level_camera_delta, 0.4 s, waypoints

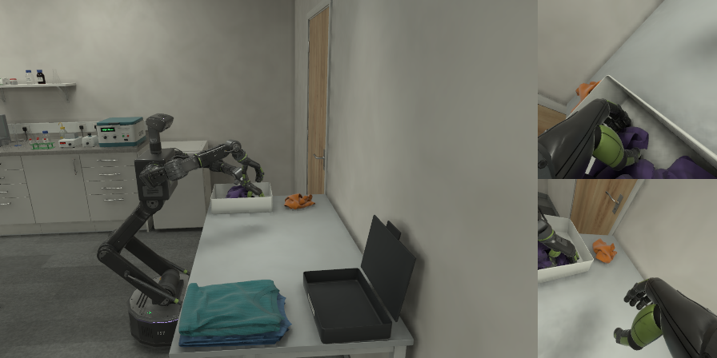R -100 569 1807, 0 100 0, 85 0 53, 48, tips 15 15 124, 21 79 125, 4 79 125, -13 79 121, -28 81 109. L -96 824 2112, 2 100 -1, -97 2 23, 44, tips 15 -17 124, 21 -76 125, 4 -77 125, -13 -77 121, -28 -79 109. Base. Camera 852, -1 30 95, 100 2 0

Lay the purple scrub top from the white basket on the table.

R500500500500500500499t500499500i500500500m500500500r500500501l500499500 L500500502500500500501t500500500i500500500r500500500l500500500 B500500500
